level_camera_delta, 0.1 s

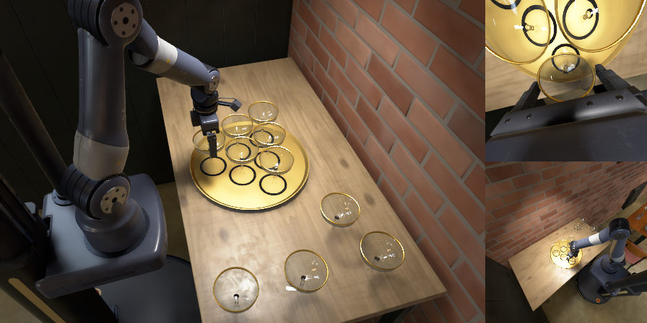R -105 764 778, 0 100 -1, 26 0 -96, 110. Base. Camera 888, 0 74 67, 100 1 0

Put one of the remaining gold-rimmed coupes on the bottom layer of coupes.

R508474495500500500500 B500500500
